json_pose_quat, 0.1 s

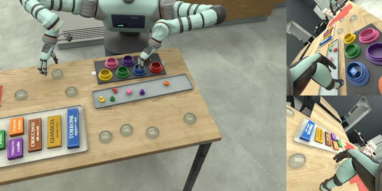R 595 -340 931, 0 0 -100, 90 -43 0, 71, tips 13 -3 105, 18 81 106, 4 81 105. L 502 95 876, 0 0 -100, -75 66 0, 22, tips 12 -16 104, 13 -63 105, 5 -37 63. Base. Camera 1514 69 1822, -65 2 -76, -1 100 3
{"right": {"position": [0.595, -0.340, 0.931], "rotation": [0.002, -0.844, -0.536, -0.001], "gripper": 0.071, "thumb": [0.013, -0.003, 0.105], "index": [0.018, 0.081, 0.106], "middle": [0.004, 0.081, 0.105]}, "left": {"position": [0.502, 0.095, 0.876], "rotation": [0.002, 0.414, -0.910, 0.001], "gripper": 0.022, "thumb": [0.012, -0.016, 0.104], "index": [0.013, -0.063, 0.105], "middle": [0.005, -0.037, 0.063]}, "base": [0.000, 0.000, 0.000]}

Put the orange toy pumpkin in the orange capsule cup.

{"right": {"rotation": [0.001, -0.844, -0.536, -0.001]}, "left": {"position": [0.530, 0.126, 0.877], "rotation": [0.001, 0.353, -0.936, 0.001], "thumb": [0.013, -0.015, 0.104], "index": [0.012, -0.063, 0.105], "middle": [0.005, -0.037, 0.062]}}
